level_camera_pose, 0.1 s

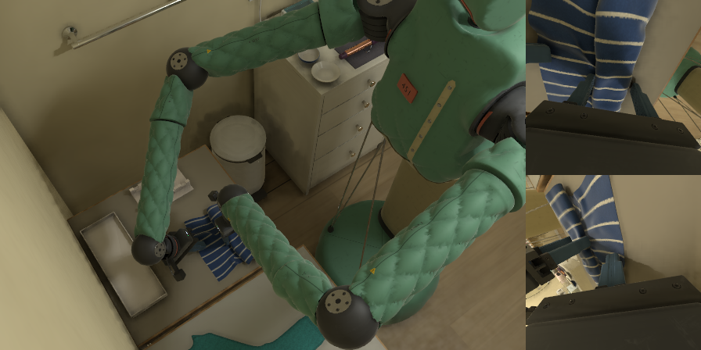R -177 1407 624, 56 74 37, -62 67 -41, 0. L -71 1406 660, 1 100 0, 83 0 55, 65. Base. Camera 2224, 0 85 53, 100 0 0
R456852406556574537438567459000 L482851415501600500583500555065 B500500500

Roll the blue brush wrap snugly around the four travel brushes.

R456852406556574537438567459005 L482852415501600500583500555063
